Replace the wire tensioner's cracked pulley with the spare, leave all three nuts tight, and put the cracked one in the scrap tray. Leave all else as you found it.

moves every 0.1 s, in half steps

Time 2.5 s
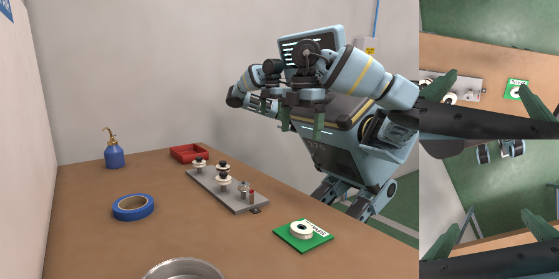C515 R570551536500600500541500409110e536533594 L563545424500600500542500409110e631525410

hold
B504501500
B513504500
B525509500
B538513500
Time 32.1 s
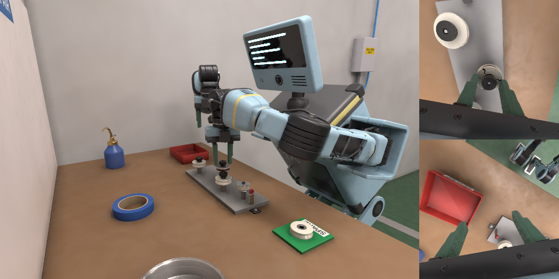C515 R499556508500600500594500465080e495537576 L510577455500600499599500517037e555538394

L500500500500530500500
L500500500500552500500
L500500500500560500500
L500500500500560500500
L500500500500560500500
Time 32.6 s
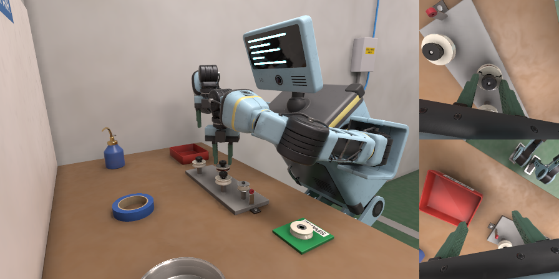C515 R499556508500600500594500465080e495537576 L510577454500600499598500478037e554541394

L500500500500560500500
L500500500500560500500
L498500501500560500500
L499500503500562500500
L501500502500560500500
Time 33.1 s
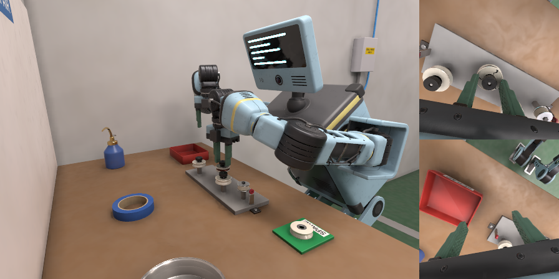C515 R499556508500600500594500465080e495537576 L510577455499600500570500428037e553544395

L502500499500560500500
L500500500500560500500
L500500500498560501500
L500500500498560501500
L500500500500560500500
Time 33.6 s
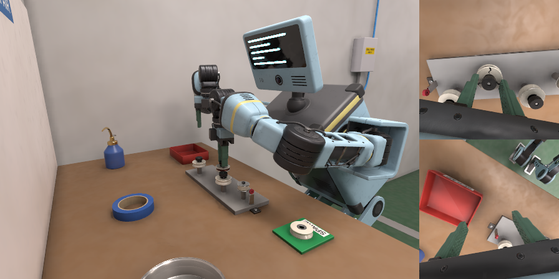C515 R499556508500600500594500465080e495537576 L510577455499600500513500401037e553546395

L498500501500562500500
L498500501500560500500
L500502500499560498500
L500500500499560498500
L500500500500560500500
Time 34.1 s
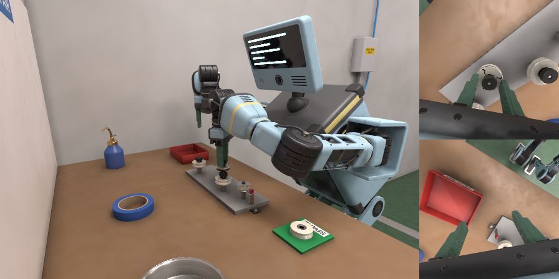C515 R499556508500600500594500465080e495537576 L510577455499600500461500408037e552549396

L500500500500560500500
L500500500500560500500
L500500500500560500500
L499500498500560500500
L499500498500560500500
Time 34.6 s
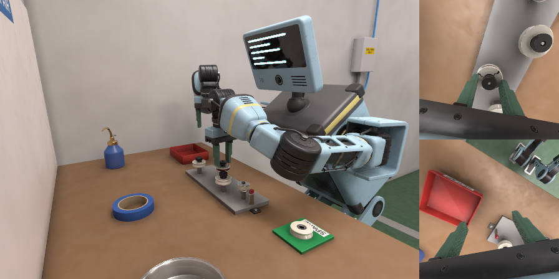C515 R499556508500600500594500465080e495537576 L510577455500600501414500449037e551551396

L500500500500560500500
L500500500500554500500
L500500500500530500500
hold
hold
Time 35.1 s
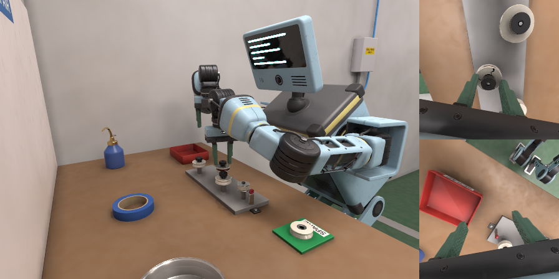C515 R499556508500600500594500465080e495537576 L510577455500600501401500483037e551552396

L503500501
hold
hold
hold
L500500500500500500496
hold
